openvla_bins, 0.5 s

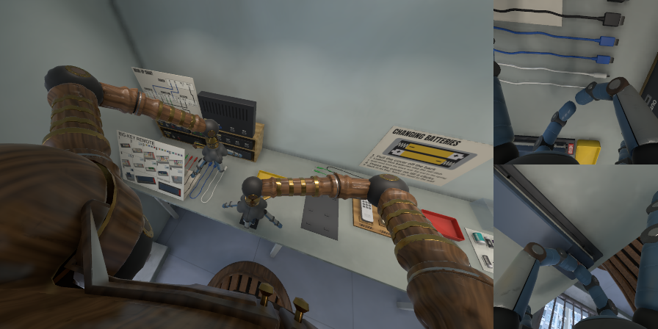R 24 258 814, 0 62 79, -34 74 -58, 0, tips 0 -10 161, 141 0 162, 0 9 160, -145 0 158. L -166 15 955, 0 62 78, -50 -68 54, 7, tips 0 13 163, 146 0 158, 0 -13 163, -146 0 158. Base. Head 20 52. Camera 839, 0 -62 -79

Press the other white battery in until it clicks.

129 130 131 128 128 128 15 128 126 130 128 128 128 127 132 131 128 128 128 128 128 128 128 128 128 9 128 128 128 128 128 128 128 128 128 128 128 128 128 128 128 128 128
